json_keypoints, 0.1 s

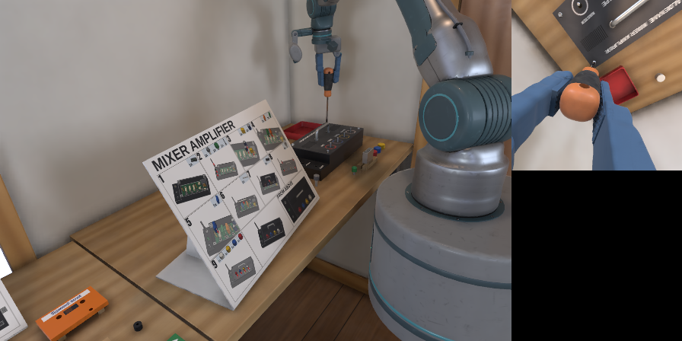R 540 -413 1026, 0 -9 -100, 77 63 -6, 31. Base. Camera -46 691 1282, 58 -69 -43, -78 -62 -7
{"arm": {"points": [539.5, -401.7, 1145.5, 520.4, -428.8, 1027.5, 559.6, -396.9, 1024.7]}, "base": [0.0, 0.0, 0.000]}

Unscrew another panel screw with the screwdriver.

{"arm": {"points": [538.8, -398.2, 1142.0, 531.0, -428.5, 1024.2, 545.6, -388.7, 1020.7]}}
